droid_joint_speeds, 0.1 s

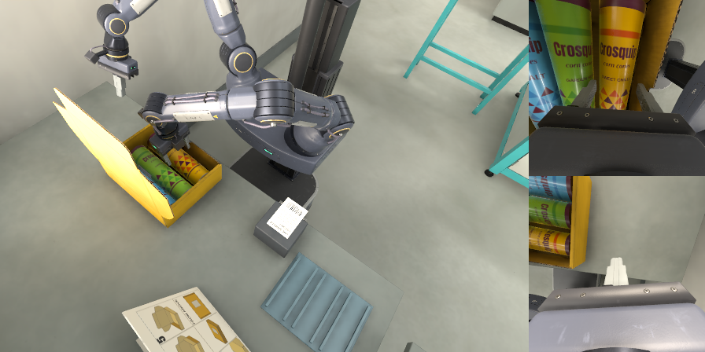R joints 28 7 7 103 -13 51 -32, 428 -383 161, 25 6 -97, 25 -97 0, 0. L joints -28 61 23 71 -31 73 -31, 437 -128 76, -12 0 -99, -99 1 12, 73. Torso joints 436. Base. Camera 785 397 927, -47 -26 -84, -62 78 11

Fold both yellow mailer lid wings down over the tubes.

[0.00, 0.00, 0.00, 0.00, 0.00, 0.00, 0.00, 1.00, 0.10, -0.48, 0.08, 0.16, 0.17, 0.02, 0.11, 0.42, -0.001, 0.000, 0.000, 0.00]
